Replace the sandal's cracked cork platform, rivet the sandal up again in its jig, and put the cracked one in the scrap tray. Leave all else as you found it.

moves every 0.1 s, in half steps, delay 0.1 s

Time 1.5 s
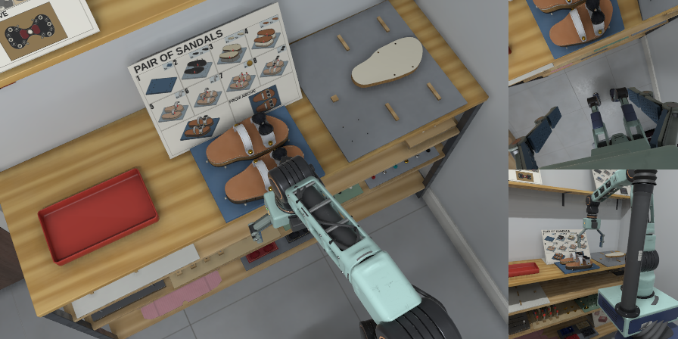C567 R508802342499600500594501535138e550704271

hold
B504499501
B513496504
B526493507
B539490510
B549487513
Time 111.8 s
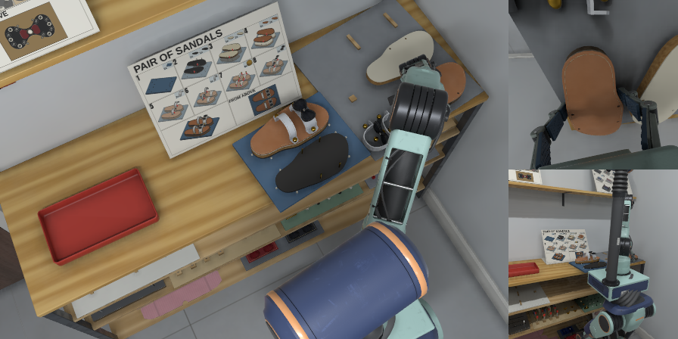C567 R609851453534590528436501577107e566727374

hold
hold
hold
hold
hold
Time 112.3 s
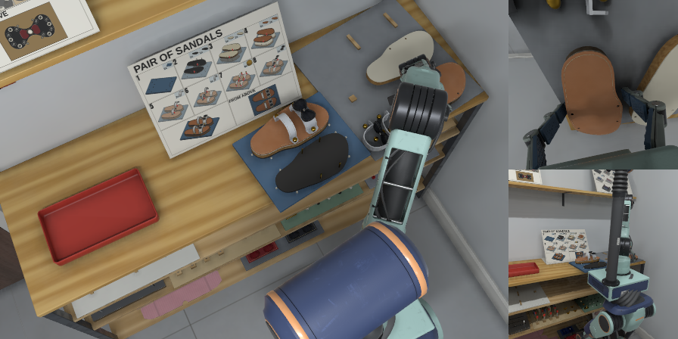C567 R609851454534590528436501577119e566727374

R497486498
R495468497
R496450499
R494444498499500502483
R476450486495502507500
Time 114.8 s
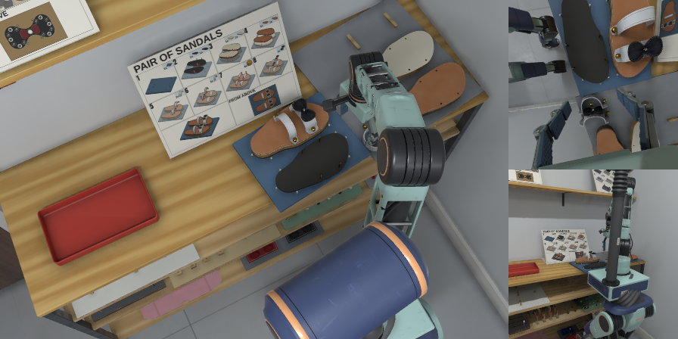C567 R552825416504600502444500583102e554707341

R440494464497500505500
R444500464
R446508466498500503500
R446514466
R446516466
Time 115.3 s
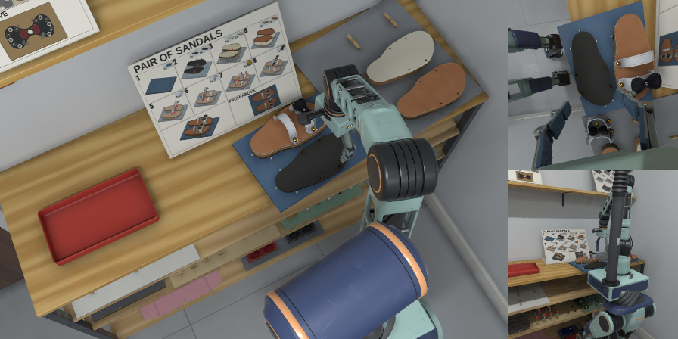C567 R535824406501600500445500583102e550705335

R444518464
R445520467
R448526470
R456532475
R469546486
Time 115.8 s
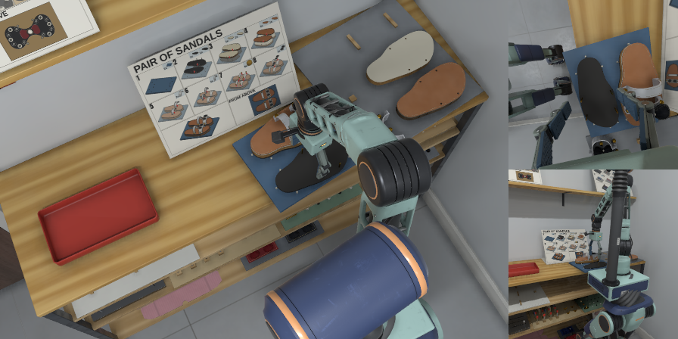C567 R521830397501600500445500583102e547705334

R480558494
R491554499
R498538499
R501520498500500500500
hold
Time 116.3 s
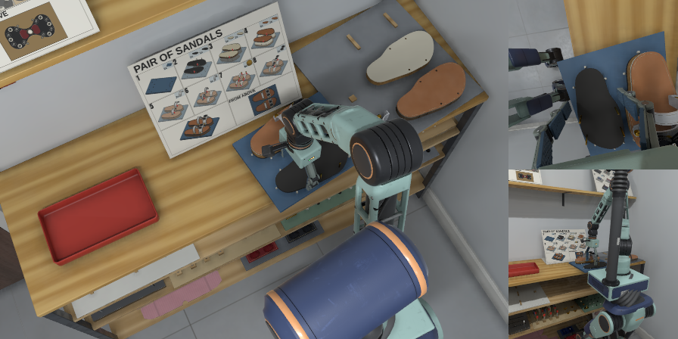C567 R516843395500600499445501583102e546708345

hold
hold
hold
hold
R500502500
R500506500
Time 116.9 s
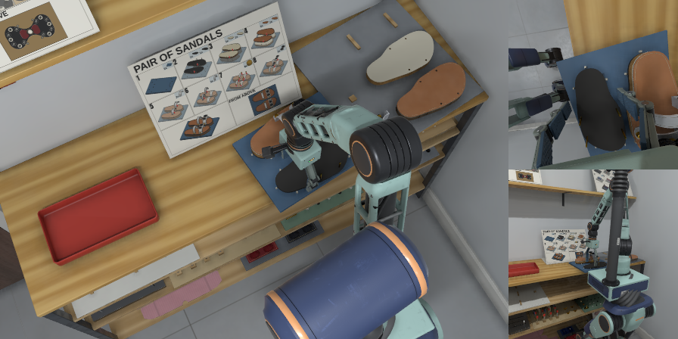C567 R516844395500600499445501583102e546708345

R500510500
R500510500
R500510500
R502512501
R502512501
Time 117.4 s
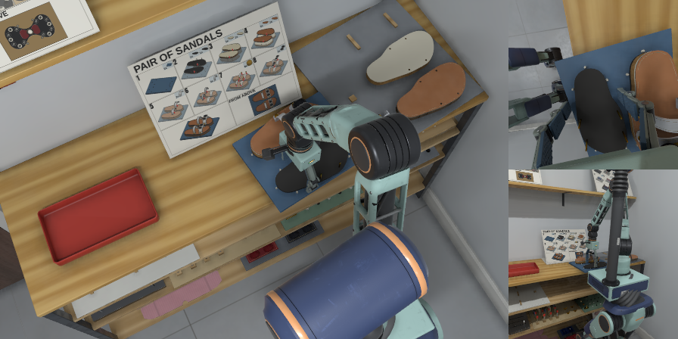C567 R516846395500600499445501583102e545709347

R502510501
R500508500
R500506500
hold
hold
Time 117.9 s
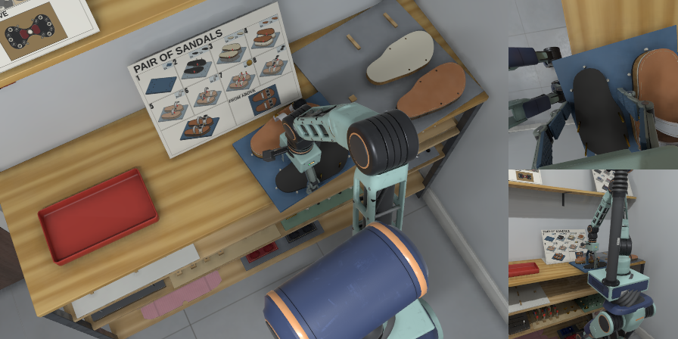C567 R516849395500600499445501583102e545710350

R500500500500500500474
hold
hold
hold
hold
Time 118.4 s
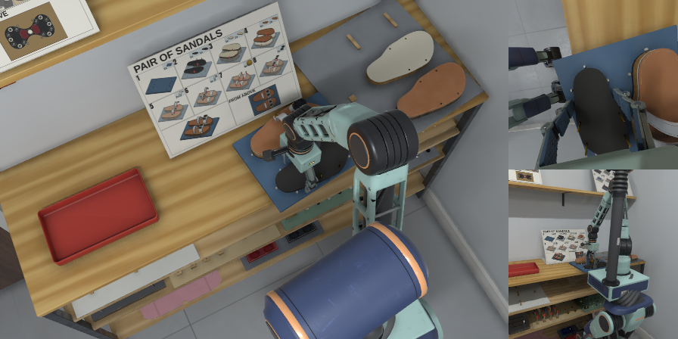C567 R516849395501600499445501583087e545710350

hold
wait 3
R497500501
R494502498
R491502496
R487502494
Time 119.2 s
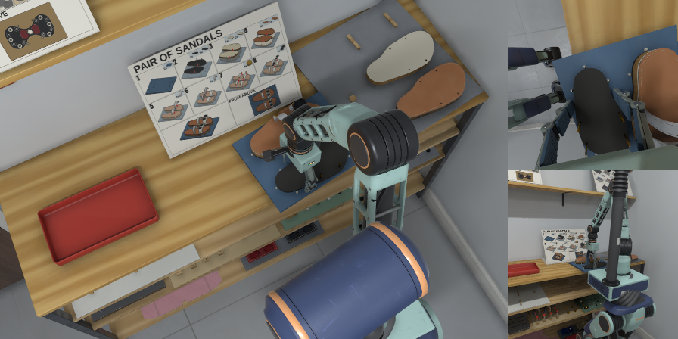C567 R516849395501600499445501583087e545710350

R485502494
R481502492
R476502489
R500500500500500500500
R503500502
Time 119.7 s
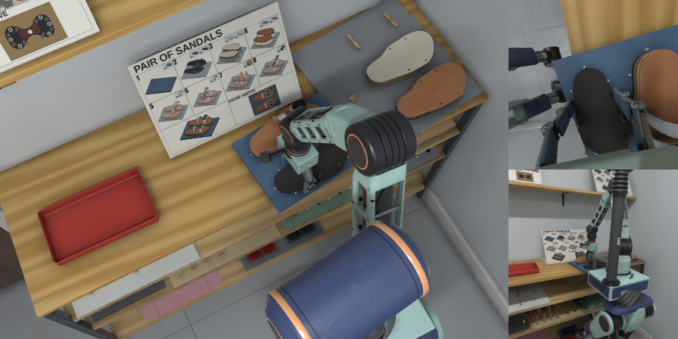C567 R515849395502600500446501584087e544710349

R503502502499498502500
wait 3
R499502502499500502500
R497502501
R496502499498500503500
R492502497
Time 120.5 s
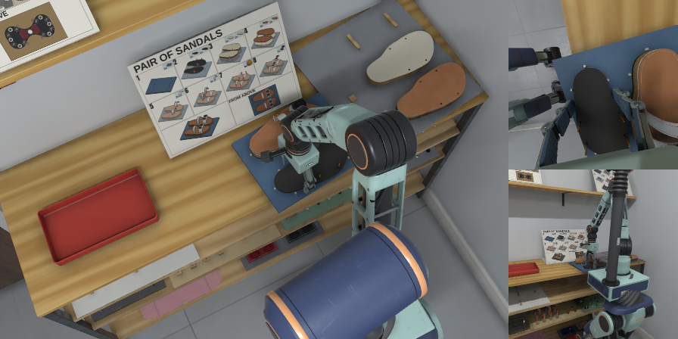C567 R515849395501600500445501584086e544710349

R489500495
R486502493
R484502492498500503500
R481502489
R475502488
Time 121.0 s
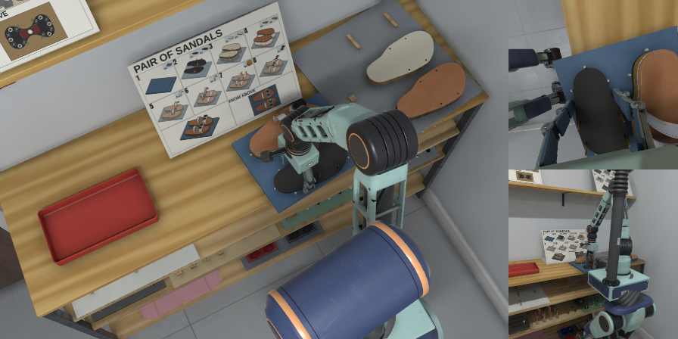C567 R515848395501600499445501584087e544710350

R473502486
R478502490
R480500491
R475500490
R473502489498498503500
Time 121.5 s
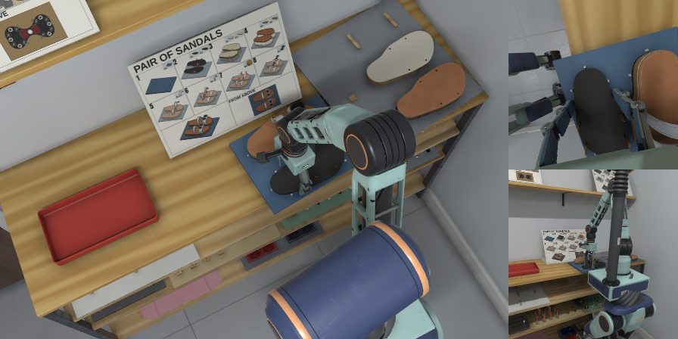C567 R512848393501600499447501585087e543710349

R473502489
R472502488
R472502488
R474502492
R477502494
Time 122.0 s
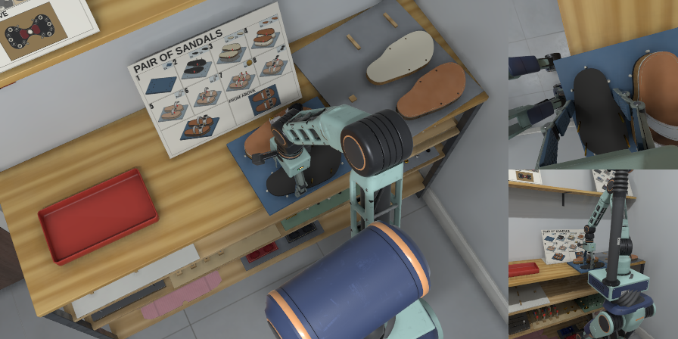C567 R510849392501600499448501586086e542710349

hold
R488502497501494503500
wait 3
R486502495
R483502496
R480502494
R476502493
